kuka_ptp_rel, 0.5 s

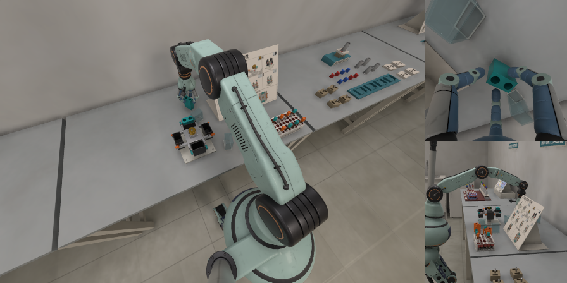R joints -4 53 54 0 66 -27, 653 42 74, 0 0 -100, 86 51 0, 47, tips 0 -31 146, 28 16 146, -28 16 146. Torso joints 291. Base. Camera 32 182 665, 45 -21 -87, -42 -91 0

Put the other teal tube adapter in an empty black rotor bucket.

GRIP(14.7)
SET_thumb({thumb_x 0.0, thumb_y 13.1, thumb_z -1.7})
SET_index({index_x -13.9, index_y -7.5, index_z -2.5})
SET_middle({middle_x 14.0, middle_y -7.5, middle_z -2.5})
